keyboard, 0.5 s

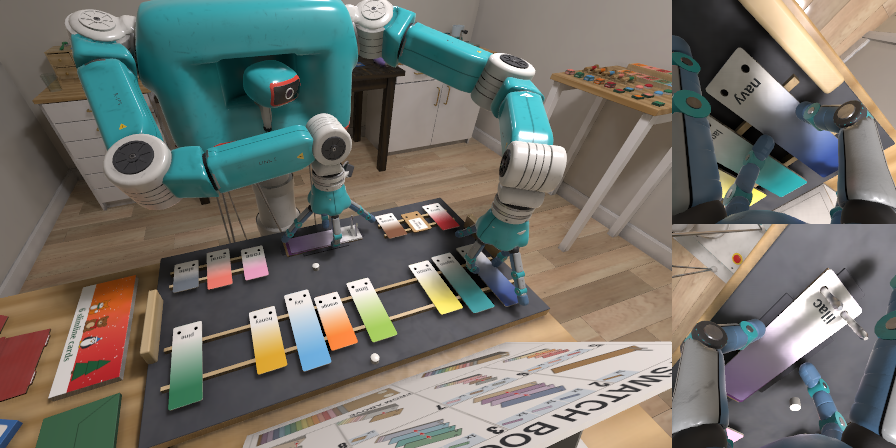R -15 454 499, 0 100 0, 31 0 -95, 45, tips 0 -29 123, 96 0 109, 0 29 123, -95 0 109. L 283 454 405, 0 100 0, 95 0 32, 31, tips 0 22 122, 88 0 116, 0 -22 122, -91 0 113. Base. Camera 495, 0 65 76, 100 1 0

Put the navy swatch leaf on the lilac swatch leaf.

R> r12 L> x15 thumb 0 -2 -1 index -2 0 2 middle 0 2 -1 ring 3 0 2
